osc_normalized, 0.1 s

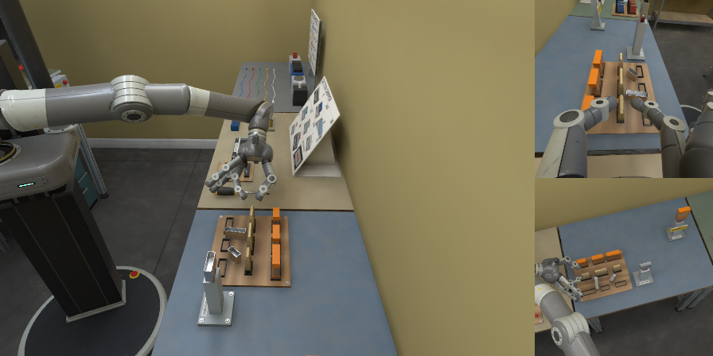R 262 655 126, 73 -37 -58, -43 -90 4, 23, tips 0 -25 176, 30 124 157, 0 22 178, -30 124 157. Base. Camera 974 432 721, -76 29 -59, 36 93 0

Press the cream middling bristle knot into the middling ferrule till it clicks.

[0.006, 0.000, -0.030, 0.000, 0.000, 0.000, 0.69, 0.000, 0.000, 0.000, 0.000, 0.000, 0.000, 0.000, 0.000, 0.000, 0.000, 0.000, 0.000, 0.000, 0.000, 0.000]
